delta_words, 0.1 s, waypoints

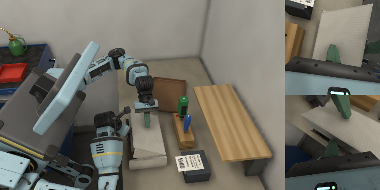R -89 893 731, 36 82 44, 77 0 -64, 0. L 9 893 757, 6 86 -50, -99 1 -11, 0. Base. Camera 1788, -1 68 74, 100 2 0

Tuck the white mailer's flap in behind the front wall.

R right 7 down 5 ccw 1 open 1 L left 1 down 3 tipaway 0 B499499500
